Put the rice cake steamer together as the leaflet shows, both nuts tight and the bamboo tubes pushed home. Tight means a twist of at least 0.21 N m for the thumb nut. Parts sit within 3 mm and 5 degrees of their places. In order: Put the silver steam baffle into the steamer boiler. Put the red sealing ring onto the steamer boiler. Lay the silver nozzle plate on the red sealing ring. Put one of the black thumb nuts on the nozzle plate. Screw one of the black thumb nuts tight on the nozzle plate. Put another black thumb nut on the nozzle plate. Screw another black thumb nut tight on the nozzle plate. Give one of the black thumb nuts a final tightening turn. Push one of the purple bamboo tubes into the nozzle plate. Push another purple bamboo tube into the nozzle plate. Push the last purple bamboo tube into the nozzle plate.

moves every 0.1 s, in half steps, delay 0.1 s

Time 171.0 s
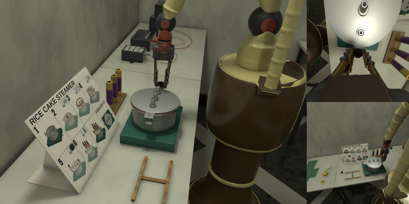C531 R516650538500600499400500502029e561486535

R501498502502450499500
R501496502501436502500
R502496504501436502500
R502496504501434502500
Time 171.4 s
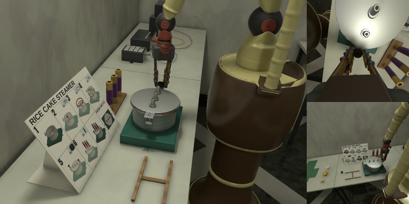C531 R516650538500600500403500474029e561486535

R502496504501434502500
R502496504500434500500
R501496502500436500500
R501496502501436502500
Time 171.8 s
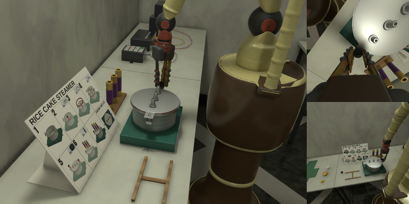C531 R517650538500600500425500434029e561486535

R501496502501438502500
R501496502501460502500
R501496502500484500515
hold
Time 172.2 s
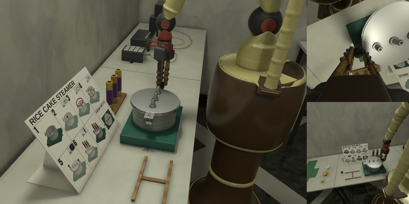C531 R517649538500600500457500410029e561486535

hold
hold
hold
hold
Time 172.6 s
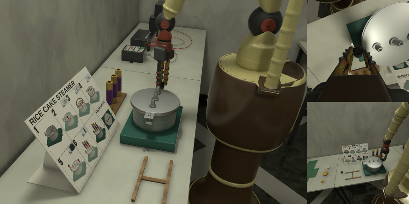C531 R517649539500600500457500410043e561486535

hold
hold
hold
R501484502
R501468502
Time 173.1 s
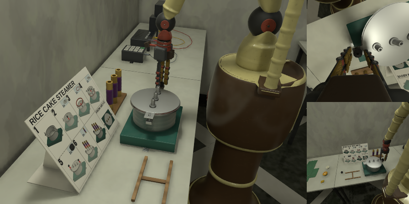C531 R517649539500600500457500410044e561486535

R503450501
R504440500500500500506
R501430493
R499430482
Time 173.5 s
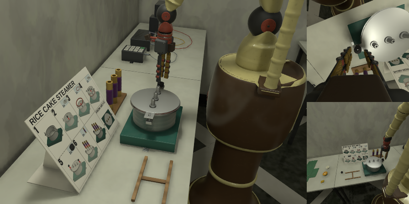C531 R517639538500600500457500410044e568481534

R494446455500498500500
R492466431500494500500
R485484410
R482492400497494499500
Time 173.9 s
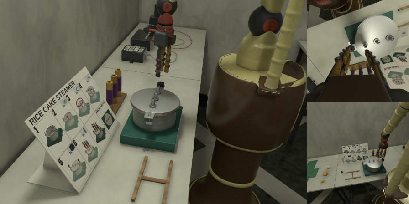C531 R515630528499600501459501409050e575475530

R482500396497492499500
R481502399498492501500
R480502397498494501500
R481500394497494499500
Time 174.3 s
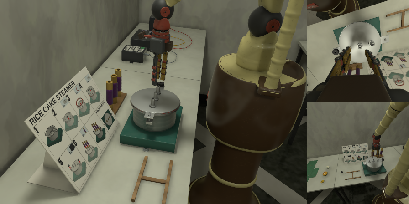C531 R511630507500600501464501407050e573477521

R481500394496492500500
R480502397496492502500
R480502400498494501500
R480502397498494501500
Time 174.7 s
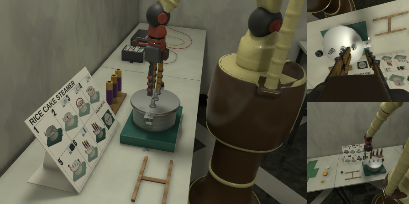C531 R506631483500600501468501405050e567480509

R483502398497494499500
R486502398496494500500
R485502397496492502500
R485502397498492501500
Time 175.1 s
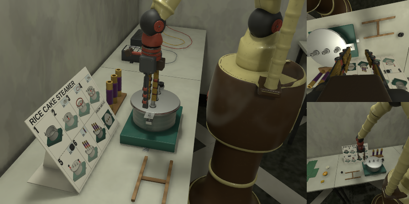C531 R502631465500600501472500404050e564484502

R481504399498494501500
R479508402498494501500
R478518405498494501500
R479526407497494499500
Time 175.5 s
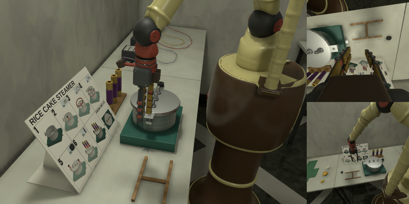C531 R498633444500600501477501403050e560490490

R478530405496494500500
R478532405496494502500
R482532408
R484532408498496501500
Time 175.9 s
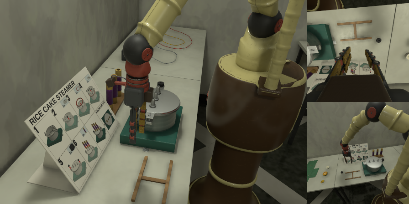C531 R493640425500600501481501402050e554500479

R487534409498494501500
R490538410498494501500
R490542414498494501500
R490548423
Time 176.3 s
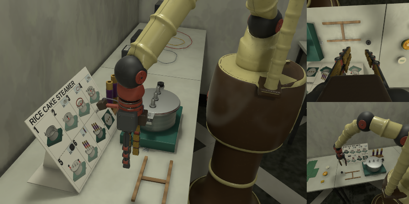C531 R490648406500600501484501401050e550512467

R488558440496496502500
R491566459
R493568479
R495566491
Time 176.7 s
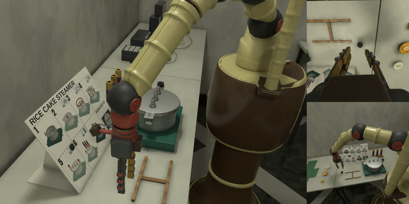C531 R487662394500600501487501401050e545530457

R498558496
R501548497
R504532498
R504522500
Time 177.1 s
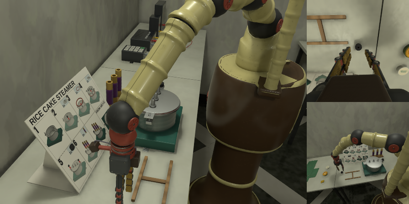C531 R487673393500600500487500401050e544538455

hold
R503500501
hold
hold
R503504501
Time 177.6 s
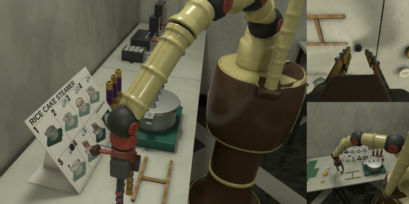C531 R487675393500600500487500401050e543539454

R504512500
R506522499
R505524497
R504522500
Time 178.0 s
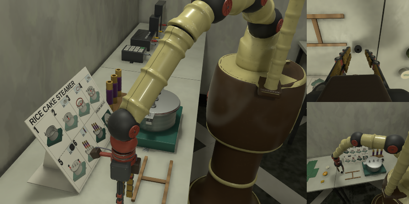C531 R487678393500600500487500401050e543543453

R503516501
hold
R501500502
hold
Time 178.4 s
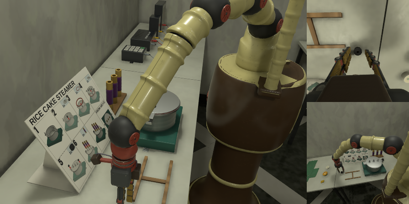C531 R487682392500600500487500401050e543545453

hold
hold
hold
R503494501
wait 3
R504504503500500500492
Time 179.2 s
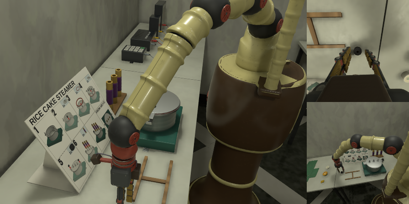C531 R487682392500600500487500401050e543545453

R505512502
R505518502
R503514501
R504506503
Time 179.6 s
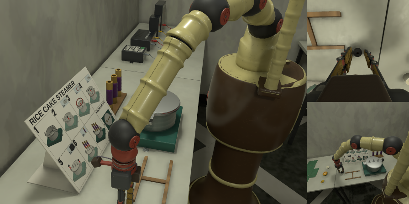C531 R487685392500600500487500401042e542547452

hold
hold
R504496503500500500460
R503496501500500500460
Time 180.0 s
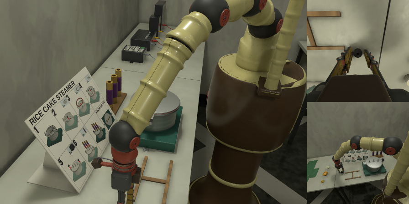C531 R488686392500600500487500401042e542547452

R501496502500500500460
hold
R502496504500500500460
hold
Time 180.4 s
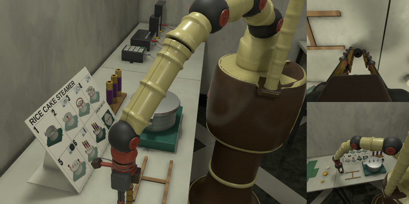C531 R487686392500600500487500401030e542548452

hold
R503496501
hold
hold
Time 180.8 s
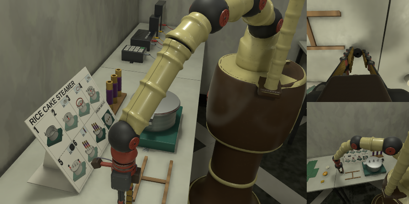C531 R487686392500600500487500401029e542548452

hold
hold
R504482500
R504466500
R503448501
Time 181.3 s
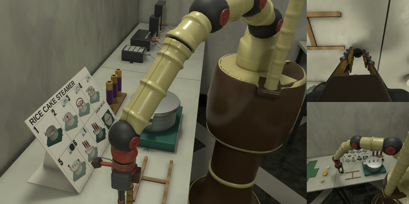C531 R488683392500600500487500401029e543545453

R503438505
R500420504
R502408504
R505398509
